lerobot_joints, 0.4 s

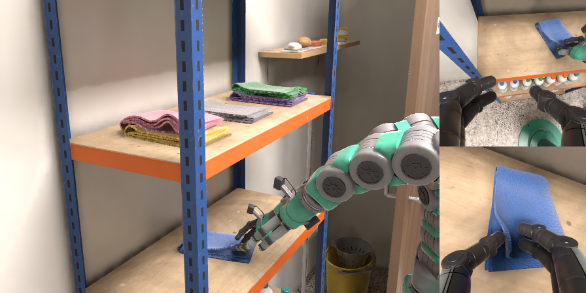R joints -24 4 -17 32 139 -2 -18, 627 -59 998, 74 -13 -66, 6 -96 26, 16, tips 0 -19 145, 12 14 147, -12 15 146. L joints 10 -8 19 30 -24 16 74, 467 238 1189, 62 -24 -75, -36 -93 0, 44, tips 0 31 145, 12 -30 147, -12 -30 147. Camera 246 1157 1671, 33 -90 -28, -94 -34 -1
{"right_j1.pos": -24.2, "right_j2.pos": 3.7, "right_j3.pos": -17.3, "right_j4.pos": 32.2, "right_j5.pos": 139.5, "right_j6.pos": -1.5, "right_j7.pos": -18.1, "right_grip.pos": 13, "right_thumb_x.pos": 0.0, "right_thumb_y.pos": -18.6, "right_thumb_z.pos": 145.4, "right_index_x.pos": 11.5, "right_index_y.pos": 14.4, "right_index_z.pos": 146.6, "right_middle_x.pos": -11.5, "right_middle_y.pos": 14.6, "right_middle_z.pos": 146.3, "left_j1.pos": 9.9, "left_j2.pos": -7.8, "left_j3.pos": 19.1, "left_j4.pos": 30.4, "left_j5.pos": -23.8, "left_j6.pos": 15.8, "left_j7.pos": 73.8, "left_grip.pos": 35, "left_thumb_x.pos": 0.0, "left_thumb_y.pos": 31.2, "left_thumb_z.pos": 145.5, "left_index_x.pos": 11.5, "left_index_y.pos": -30.0, "left_index_z.pos": 146.5, "left_middle_x.pos": -11.5, "left_middle_y.pos": -29.8, "left_middle_z.pos": 146.7}

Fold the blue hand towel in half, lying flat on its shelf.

{"right_j1.pos": -24.7, "right_j2.pos": 3.8, "right_j3.pos": -17.4, "right_j4.pos": 32.2, "right_j5.pos": 139.6, "right_j6.pos": -1.7, "right_j7.pos": -17.6, "right_grip.pos": 1, "right_thumb_x.pos": 0.0, "right_thumb_y.pos": -10.5, "right_thumb_z.pos": 145.4, "right_index_x.pos": 11.5, "right_index_y.pos": 6.5, "right_index_z.pos": 146.7, "right_middle_x.pos": -11.5, "right_middle_y.pos": 8.4, "right_middle_z.pos": 146.3, "left_j1.pos": 9.9, "left_j2.pos": -7.8, "left_j3.pos": 19.1, "left_j4.pos": 30.4, "left_j5.pos": -23.8, "left_j6.pos": 15.8, "left_j7.pos": 73.8, "left_grip.pos": 35, "left_thumb_x.pos": 0.0, "left_thumb_y.pos": 31.5, "left_thumb_z.pos": 145.5, "left_index_x.pos": 11.5, "left_index_y.pos": -30.4, "left_index_z.pos": 146.5, "left_middle_x.pos": -11.5, "left_middle_y.pos": -29.5, "left_middle_z.pos": 146.9}
